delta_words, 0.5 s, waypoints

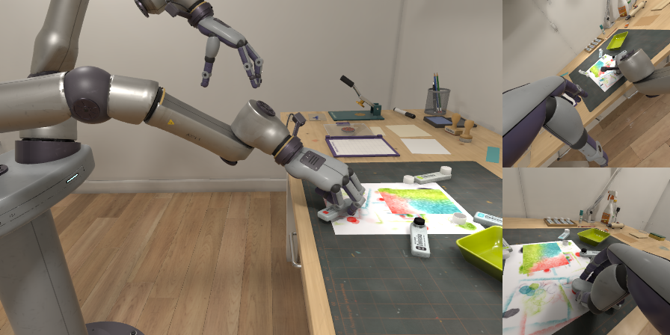R 183 347 614, 44 88 17, 63 -17 -76, 21, tips 17 31 136, 24 70 138, 6 68 138, -11 28 70. L -55 127 836, 0 100 0, -98 0 18, 106, tips 17 12 136, 28 -115 137, 6 -116 138, -18 -116 134. Camera 1130, -1 39 92, 100 3 0

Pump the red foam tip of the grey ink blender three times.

R left 2 up 3 away 1 tipleft 1 close 15t502537485i498479492m500481490r500500501 L right 0
